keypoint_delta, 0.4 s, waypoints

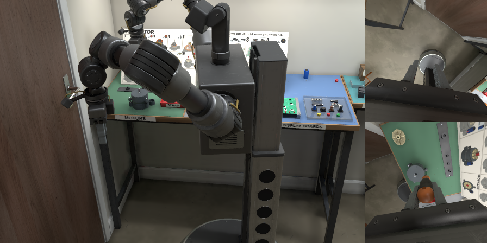R -238 740 1819, 0 100 0, 23 -1 97, 31. L -270 659 1038, 0 100 0, -13 0 99, 39. Base. Camera 962, -2 51 86, 100 4 0

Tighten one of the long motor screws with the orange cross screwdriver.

R500498502491499512511500484 L499500500500501501501500501 B500500500
